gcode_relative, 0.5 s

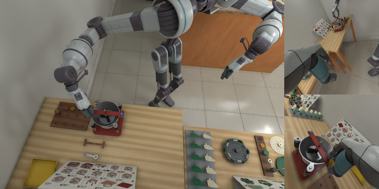R 41 -812 190, 0 0 -100, 98 -20 0, 23, tips 21 36 152, 34 79 154, 9 80 154. L 414 23 226, -2 -2 -100, 2 100 -2, 23, tips 21 -28 153, 22 -88 154, 9 -54 93. Base. Camera 552 -855 1113, -36 34 -87, 64 77 3

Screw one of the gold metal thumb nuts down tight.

T1 G91 G1 X0.1 Y0.5 Z0.5 A-0.3 B0.3 C-30.7 S19.2
T1 M100 (thumb) -0.2 5.2 -0.2
T1 M100 (index) 0.1 -2.9 -0.2
T1 M100 (middle) 0.0 -2.3 0.0
T2 G91 G1 X0.0 Y0.0 Z0.0 A0.0 B0.0 C0.0 S23.3
